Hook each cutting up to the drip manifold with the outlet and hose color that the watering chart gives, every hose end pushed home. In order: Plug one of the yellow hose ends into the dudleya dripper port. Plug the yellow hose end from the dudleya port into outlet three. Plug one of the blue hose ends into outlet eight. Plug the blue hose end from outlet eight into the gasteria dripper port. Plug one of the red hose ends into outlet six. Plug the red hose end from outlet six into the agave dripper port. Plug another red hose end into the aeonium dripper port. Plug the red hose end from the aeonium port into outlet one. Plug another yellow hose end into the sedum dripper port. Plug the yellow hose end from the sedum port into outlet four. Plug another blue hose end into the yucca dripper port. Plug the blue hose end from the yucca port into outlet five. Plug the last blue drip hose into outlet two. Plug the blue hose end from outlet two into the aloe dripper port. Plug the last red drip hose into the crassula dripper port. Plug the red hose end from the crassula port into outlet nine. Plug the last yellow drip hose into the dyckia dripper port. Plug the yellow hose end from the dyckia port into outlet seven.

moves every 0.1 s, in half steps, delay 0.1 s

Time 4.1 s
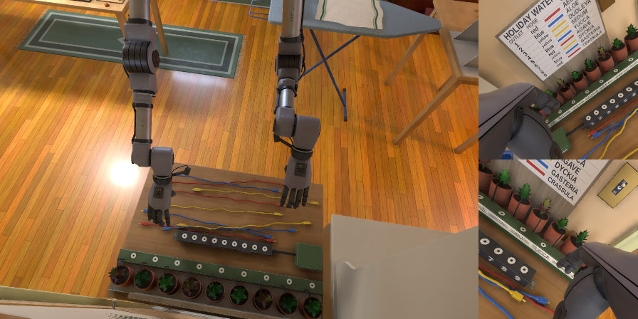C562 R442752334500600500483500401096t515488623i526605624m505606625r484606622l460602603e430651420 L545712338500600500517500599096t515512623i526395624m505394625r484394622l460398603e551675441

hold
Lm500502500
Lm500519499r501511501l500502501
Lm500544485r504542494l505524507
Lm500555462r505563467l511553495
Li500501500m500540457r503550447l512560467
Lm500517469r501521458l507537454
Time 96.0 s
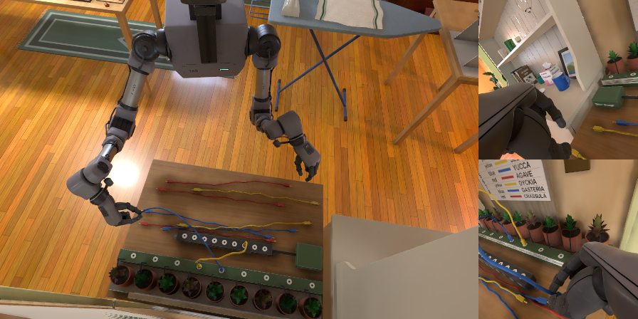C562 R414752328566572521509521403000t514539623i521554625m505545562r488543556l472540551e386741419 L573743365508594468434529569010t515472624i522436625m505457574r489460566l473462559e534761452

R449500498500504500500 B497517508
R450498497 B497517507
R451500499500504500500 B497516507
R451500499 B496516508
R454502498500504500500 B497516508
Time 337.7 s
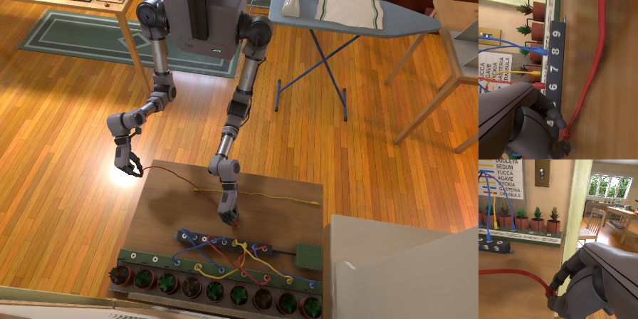C562 R404766378545585471467486407000t515537624i521557625m505545563r488543556l472540551e420758484 L504784331549567445562517576006t515469624i522438625m505457571r489460564l473462557e508755454

Lt500500501i500501500m500499503r500500502l500500502
Lt500497500i500504500
L501502498t500496500r500500501
Lt500495500i499505500
Lt500496500i499505500
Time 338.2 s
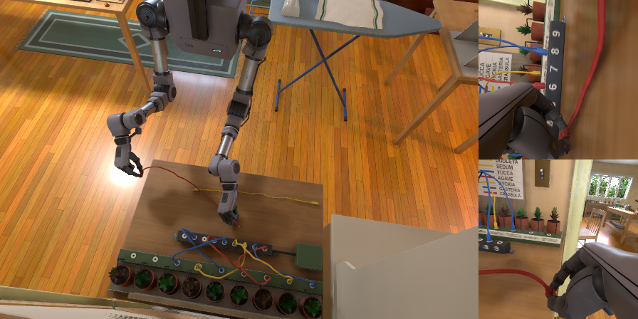C562 R404766378545585471467486407000t515537624i521557625m505545563r488543556l472540551e420758484 L504784331549567445562517576002t515466624i521441626m505456574r489460566l473462559e508755454

Lt501498499i500503499
L500498500t501489496i499511495m500500498r500500498l500500499
L500496500t503481493i499518491m500500497r500500497l500500497
L500494500t502484494i499515493m500500497r500500497
L500496500t503492497i500507497m500500497r500500497l500500498
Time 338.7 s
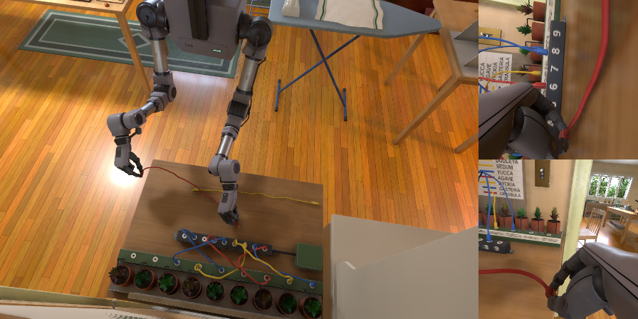C562 R404766378545585471467486407000t515537624i521557625m505545563r488543556l472540551e420758484 L504783331549567445562517576000t513464624i521444625m505456571r489460563l473462557e508755454

Lm500500497r500500497l500500498
Lm500500497r500500497l500500498
Lt503492498i499508497m500500497r500500497l500500498
hold
Lm500500497r500499497l500499498
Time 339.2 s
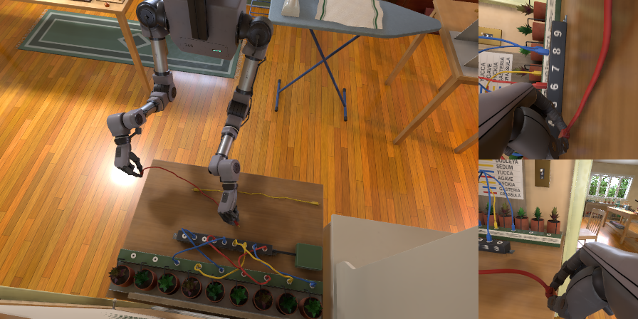C562 R404766378545585471467486407000t515537624i521557625m505545563r488543556l472540551e420758484 L504783331549567445562517576000t514464623i521443625m505456567r489460559l473462554e508755454

hold
Lm500500497l500499498
Lm500499498r500499499
Lt502494498i499507498l500499499
Lt501498499i500503499m500500501
Lt500501500i500500499r500501501l500500501
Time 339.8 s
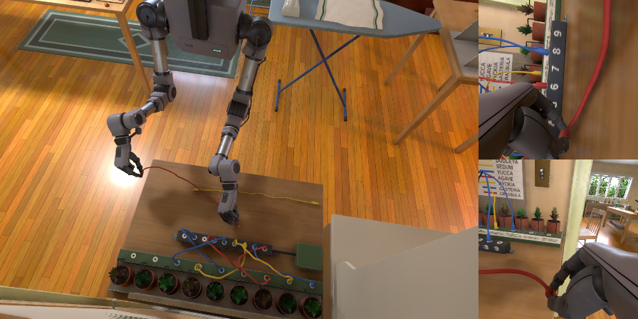C562 R404766378545585471467486407000t515537624i521557625m505545563r488543556l472540551e420758484 L504783331549567445562517576001t514465624i521443625m505455563r488458556l472461551e508755454

Li500499500l500501501
Li500499500
Lt500501500i500499500
Lt500503500i500498500
Lt500504500i500496500
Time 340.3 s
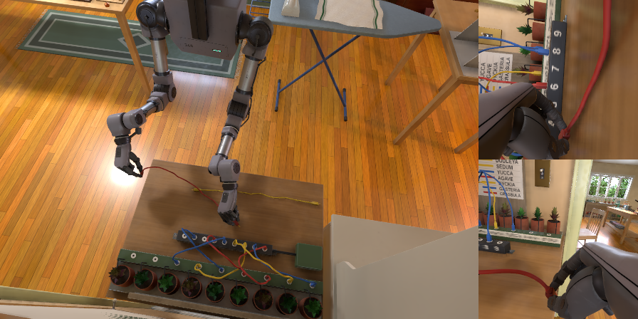C562 R404766378545585471467486407000t515537624i521557625m505545563r488543556l472540551e420758484 L504783331549567445562517576003t514467624i522441625m505456565r488459557l473461552e508755454

Lm500500501r500500501l500500501
Li500497500m500501505r500501504l500501504
Lt501502500m500500506r500501506l500501505
Lt501502501m500500506r500501506l500501505
L500498500i500499501m500500505r500500504
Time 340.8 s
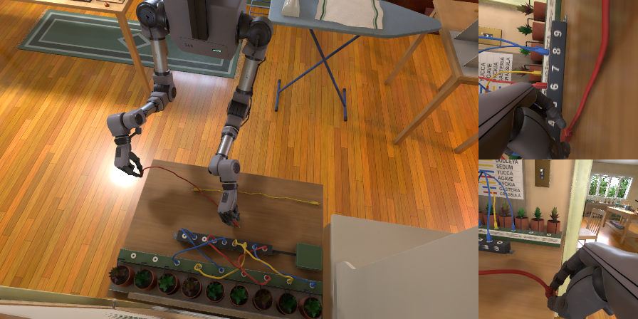C562 R404766378545585471467486407000t515537624i521557625m505545563r488543556l472540551e420758484 L504783331549567445562517576008t514470624i522437625m505456569r489460561l473462556e508755454

L500484500r500500503l500500502
L500470500
L500464500
L501468498
L501480498
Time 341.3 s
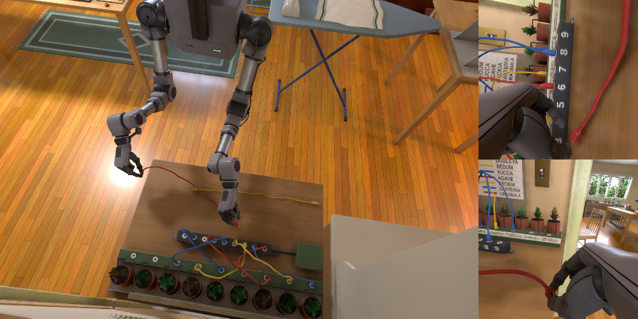C562 R404766378545584471467486407000t515537624i521557625m505545563r488543556l472540551e420758484 L504777331549567445562517576011t515472625i522436626m505456574r489460566l473462559e507754454

hold
hold
L502500501
L502500501500502500500
L501512498500512500500
L503524495500520500500
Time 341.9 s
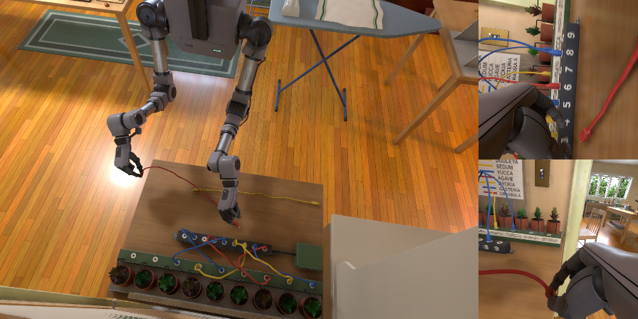C562 R403766378545585471467486407000t515537624i521557625m505545563r488543556l472540551e420758484 L504776331548567444563517575011t515472625i522436626m505456574r489460566l473462559e508754454

L505530496500518500500
L501528498500510500500
L498526499
L498520499501502503500
L500510500
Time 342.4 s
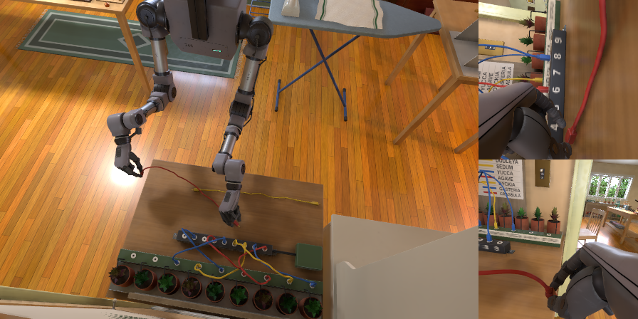C562 R403766378545585471467486407000t515537624i521557625m505545563r488543556l472540551e420758484 L504783330542567439571517568011t515472625i522436626m505456574r489460566l473462559e511755454

hold
hold
hold
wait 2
L499498497
L497494496
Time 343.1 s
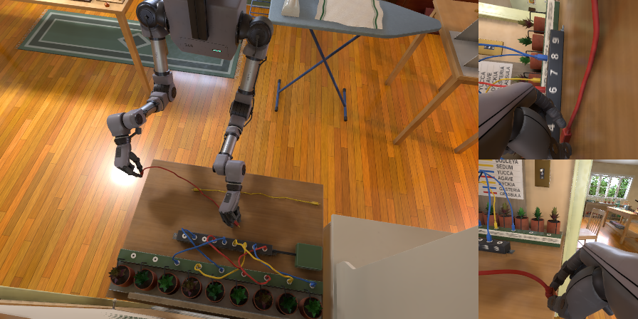C562 R404766378545585472467486407000t515537624i521557625m505545563r488543556l472540551e420758484 L504784330541568439571518568011t515472625i522436626m505456574r489460566l473462559e511755454

L497494496
L497498496
L498504499
L498506499
hold
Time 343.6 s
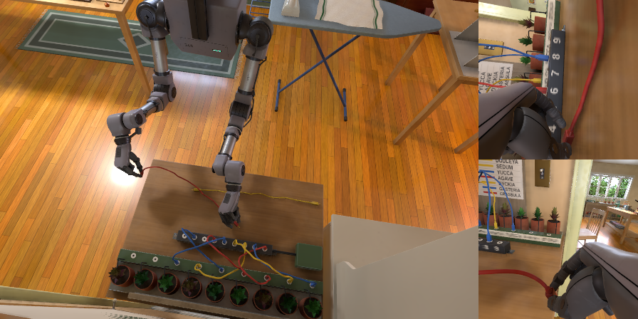C562 R404766378545585471467486407000t515537624i521557625m505545563r488543556l472540551e420758484 L503783329541568439571518568011t515472625i522436626m505456574r489460566l473462559e511755453

L500502500
hold
hold
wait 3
L500500500t501495500i500505500
L501498498t500494500i499506500
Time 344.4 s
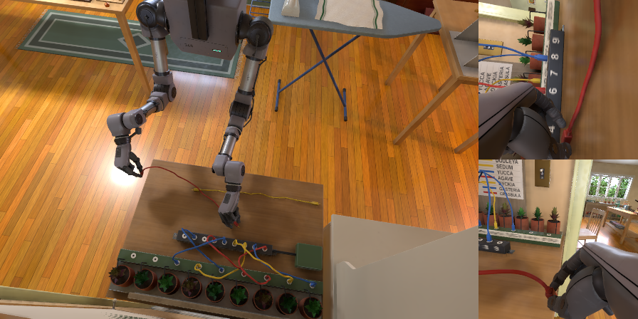C562 R404766378545585471467486407000t515537624i521557625m505545563r488543556l472540551e420758484 L503784329541568439571518568011t515472625i522436626m505456574r489460566l473462559e511755453

Lt500494500i499507500
Lt500494500i499507500
Lt500495500i499507500
Lt501495498i500507497
L500498500t502486495i499515493m500500498r500499498l500500498
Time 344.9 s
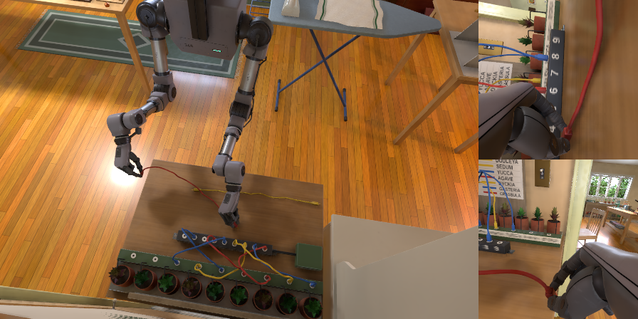C562 R404766378545585471467486407000t515537624i521557625m505545563r488543556l472540551e420758484 L503784329541568439571518568001t514466625i521443627m505456574r489460566l473462559e511755453

L500496500t503478491i498521489m500500497r500500497
L500494500t504476490i498521489m500500497r500500497l500500497
Lt505476490i498522489m500500497r500500497
Lt507477491m500500497r500500497l500500498
Lm500500497r500500497l500500498
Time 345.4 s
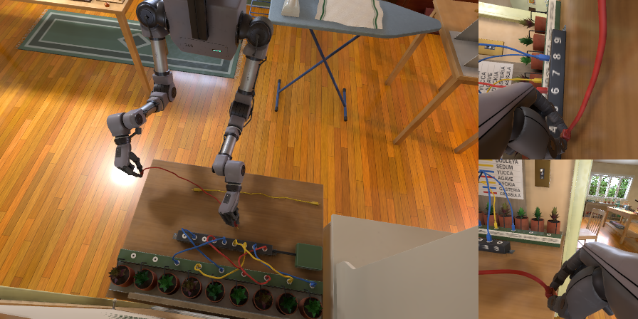C562 R404766378545585471467486407000t515537624i521557625m505545563r488543556l472540551e420758484 L504783329541568439571518568000t511463623i521445625m505456570r489460562l473462556e511755453

Lm500500497r500500497l500500498
hold
Lt509478491m500500497r500499497l500499498
R500496500 L499498502
R500482500 L499480502
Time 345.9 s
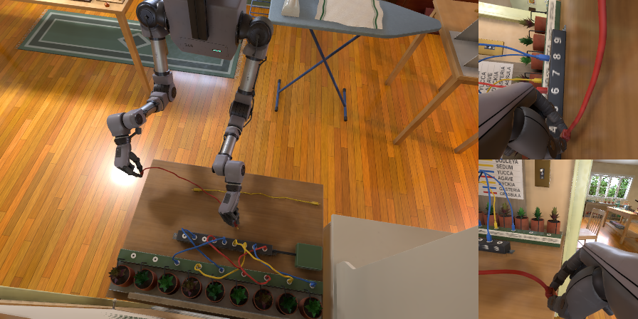C562 R404766378545585472467486407000t515537624i521557625m505545563r488543556l472540551e420758484 L504783329541568439571518568000t511463624i521445625m505456565r488459557l473462553e511755453

R496466503501504498500 L495462504504500502500i498523489m500499498r500499499l500499498
R488464505500514496500 L483454511512498511500
R479472510500524491500 L469458520522494518500
R475482514501528489500 L458464528528492524500
R471488517503530490500 L447466533534492529500
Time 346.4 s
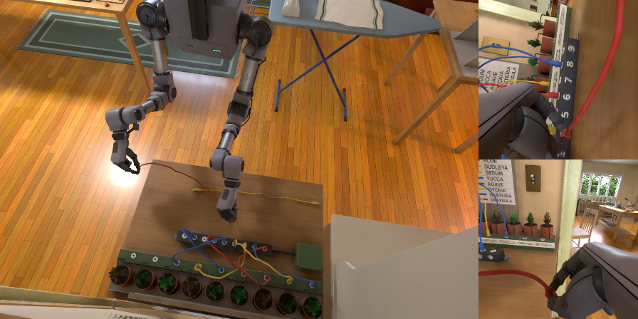C562 R401759379545583467458488410000t515537624i521557625m505545563r488543556l472540551e420758483 L500775332537575446569517571000t512463624i521445626m505455563r488458556l472461551e508754452

R469490516503534490500 L437466539542492536500t509478491r500499500l500499500
R468490515502538488500 L430462545549490541500
R461490518501544485500 L427462550551488545500
R454488523502552483500 L423462553555488546500
R450488526503558481500 L423462553555488546500
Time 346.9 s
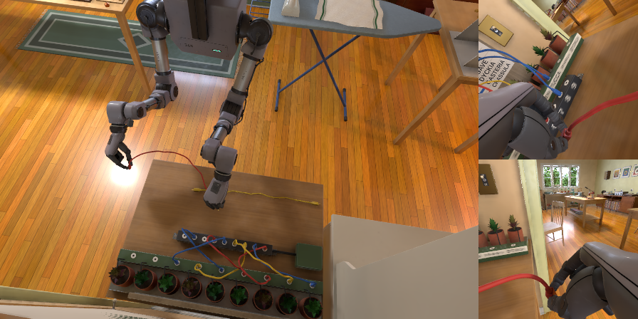C562 R392756383542579454430496429000t515537624i521557625m505545563r488543556l472540551e422759486 L482766344511598481558509581000t513463624i521444626m505455563r488457556l472460551e500748446

R450486526503560481500 L426464552555488546500
R450486526503560481500 L426464552555488546500
R451486524503558481500 L429466551553488546500
R457488523502552483500 L434470545549490541500
R464488517502544488500 L447476538541492535500
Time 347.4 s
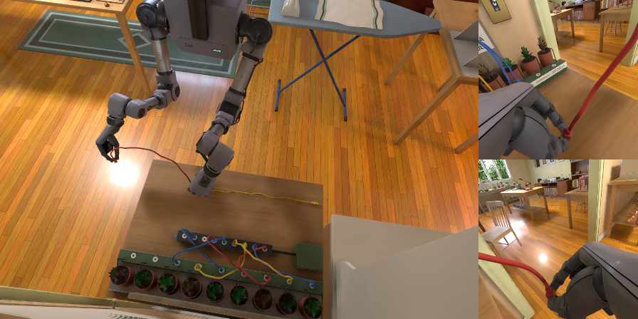C562 R378752389526574437404513475000t515537624i521557625m505545563r488543556l472540551e424759486 L460756360469591527548490587000t513463624i521444626m505455563r488457556l472460551e497742441

R473492513503534490500 L458482530533492528500
R483496507502522492500 L470488523523494521500
R491498504 L485494512
L494498503504498505500
Lt508478491i498524488
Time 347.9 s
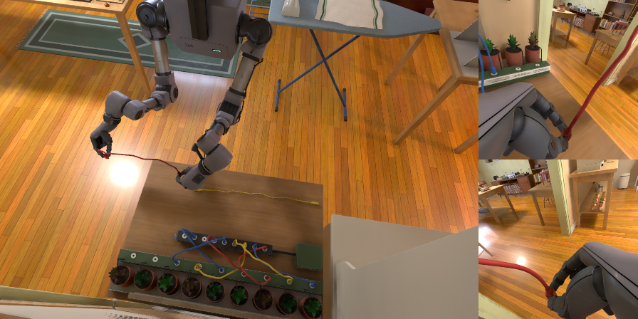C562 R371750392515573433402521502000t515537624i521557625m505545563r488543556l472540551e422758483 L450751368449573546547479586000t514463624i521444626m505455563r488457556l472460551e497743441

hold
R501500498500502500500
hold
R500500500500500500500
hold
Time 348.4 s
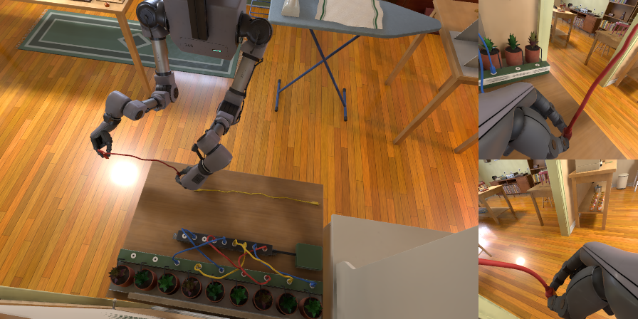C562 R372750392514573433402521502000t515537624i521557625m505545563r488543556l472540551e423758482 L449751368448572546547479586000t515464624i521444626m505455563r488457556l472460551e497743441

hold
hold
B503504501
B509513503
B517524505
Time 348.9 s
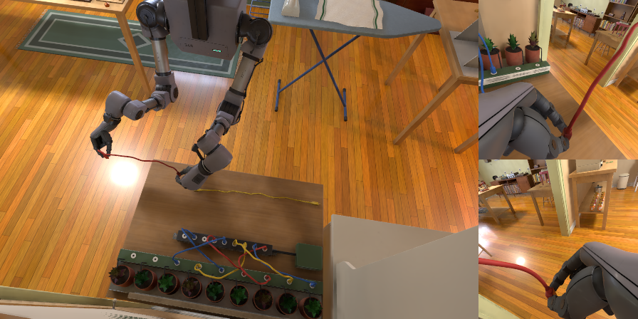C562 R372750392514573433402521502000t515537624i521557625m505545563r488543556l472540551e424758480 L450751367448572546547479586000t515464624i521444626m505455563r488457556l472460551e499743439

B524534507
B530543508
B535549509
B537552510
B538553511
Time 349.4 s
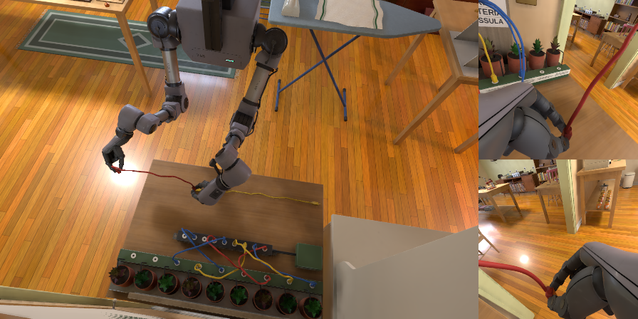C562 R390750372516573433402521499000t515537624i521557625m505545563r488543556l472540551e438758464 L468751350447572545544479587000t515464624i521444626m505455563r488457556l472460551e514743424

B535550511
L498502504 B533547510
B529542508
B524533506
B517523505
